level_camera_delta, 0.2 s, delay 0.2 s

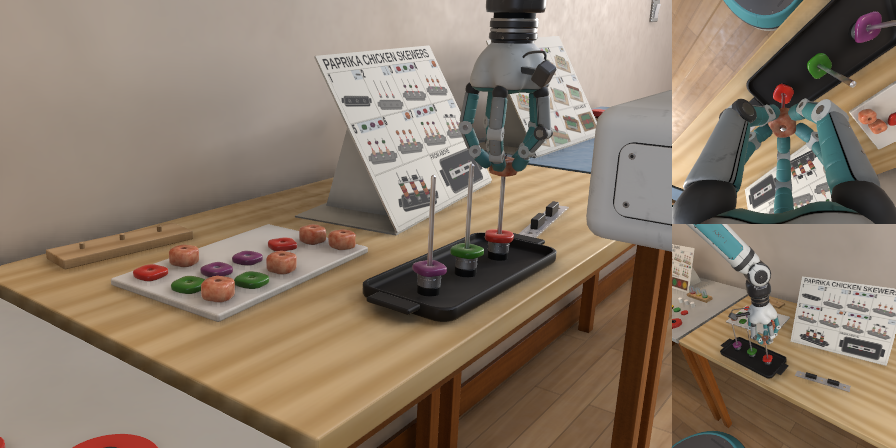R 224 187 939, 0 100 0, -71 0 70, 28, tips 0 -22 147, 21 -6 146, 13 18 147, -14 18 146, -22 -7 147. Base. Camera 334, 0 29 96, 100 0 0

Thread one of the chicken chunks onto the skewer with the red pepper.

R500573500500500500485t500510496i488501494m492490494r507489494l512504494 B500500500
